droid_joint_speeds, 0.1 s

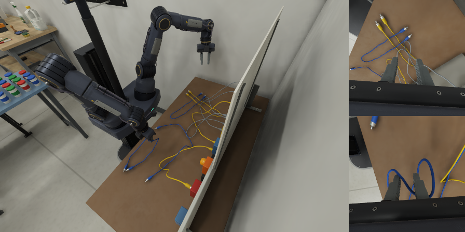R joints -10 16 -4 127 -18 39 115, 346 -168 923, 1 13 -99, 100 -9 0, 25. L joints -20 25 -83 87 -150 -80 60, 378 464 1058, 16 -24 -96, 83 56 0, 34. Torso joints 512. Base. Camera 753 -469 1652, -39 53 -76, 85 53 -6

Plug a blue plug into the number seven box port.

[0.00, 0.00, 0.00, 0.00, 0.00, 0.00, 0.00, 0.78, 0.00, 0.00, 0.00, 0.00, 0.00, 0.00, 0.00, 0.69, 0.000, 0.000, 0.000, 0.00]
